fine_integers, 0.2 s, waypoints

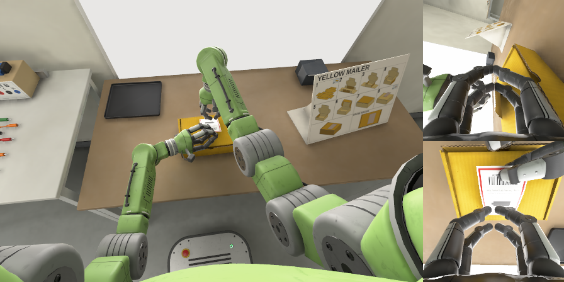R 601 -80 872, 0 -1 -100, -1 100 -1, 4, tips 19 -10 146, 18 10 147, -18 9 146, -18 -9 146. L 509 -67 871, 33 -94 -14, -25 6 -97, 0, tips 18 4 145, 18 -5 145, -18 -2 144, -18 7 144. Base. Camera 100 -9 1535, 49 -7 -87, -13 -99 0
60059,-8012,87178,174,-31371,104,422,1851,-1004,14637,1842,1017,14682,-1842,934,14639,-1842,-913,14642,50903,-6746,87070,-6309,22270,-20077,0,1841,355,14457,1842,-544,14488,-1842,-248,14367,-1842,715,14397,0,0,0

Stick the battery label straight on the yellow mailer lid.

60063,-8013,87176,171,-31372,105,431,1862,-910,14651,1842,984,14669,-1842,975,14704,-1842,-936,14653,50890,-6784,87035,-6309,22271,-20078,55,1841,-2424,12457,1842,3416,11244,-1842,3439,11379,-1842,-3045,11487,-6,-2,2
